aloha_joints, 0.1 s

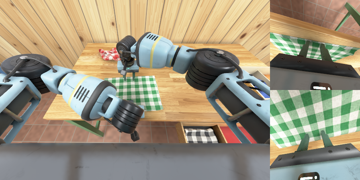R joints 117 -1 -94 58 -92 84 -122, 587 37 824, 2 0 -100, -4 100 0, 42. L joints 115 14 -102 130 -127 96 -61, 383 23 818, 45 1 -89, -3 100 0, 38. Torso joints 356. Base. Head 0 55. Camera 204 0 1246, 57 0 -82, 0 -100 0
[2.006, 0.243, -1.789, 2.262, -2.214, 1.681, -1.068, 0.34, 2.037, -0.025, -1.640, 1.018, -1.610, 1.466, -2.133, 0.38, 0.356, 0.000, 0.000, 0.000, 0.001, 0.960]

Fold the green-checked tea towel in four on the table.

[2.008, 0.232, -1.782, 2.255, -2.206, 1.685, -1.067, 0.34, 2.034, -0.021, -1.641, 1.021, -1.612, 1.463, -2.133, 0.38, 0.356, 0.000, 0.000, 0.000, 0.001, 0.960]
